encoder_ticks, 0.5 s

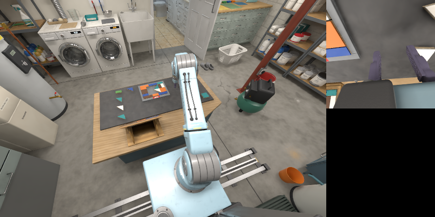R joints 12 62 -8 68 -7 59 -42, 683 -181 64, 0 0 -100, 8 -100 0, 45. Torso joints 595. Base. Camera 10 161 744, 57 -19 -80, -32 -95 0
2188,2754,1960,2822,1967,2719,1570,45,595,0,0,2048

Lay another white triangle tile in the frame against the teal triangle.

2336,2737,2051,2882,1879,2658,1223,45,595,0,0,2048
